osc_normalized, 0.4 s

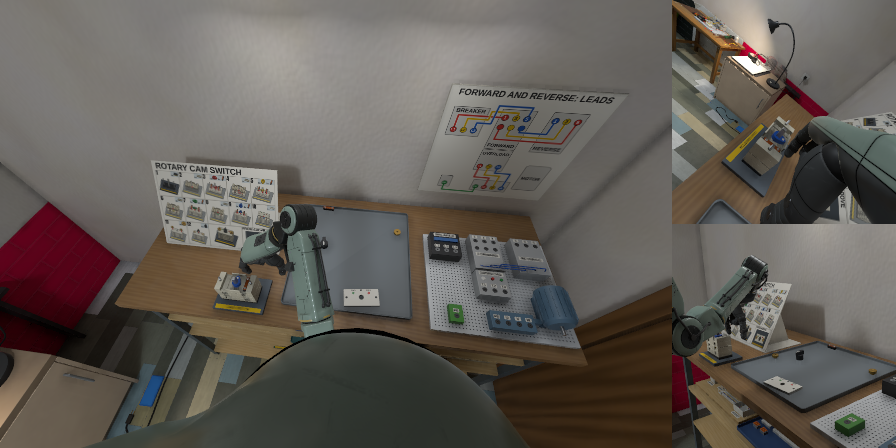R 442 304 99, 0 0 -100, -16 99 0, 55, tips 19 6 149, 19 107 150, 8 53 89, -13 49 79. Base. Camera 103 16 833, 60 13 -79, 21 -98 0

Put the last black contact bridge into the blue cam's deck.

[0.208, -0.158, 0.023, 0.003, -0.057, -0.013, 0.19, 0.000, 0.051, 0.000, 0.000, -0.048, 0.000, 0.000, 0.000, -0.008, 0.000, 0.000, 0.000, 0.000, 0.000, 0.000]
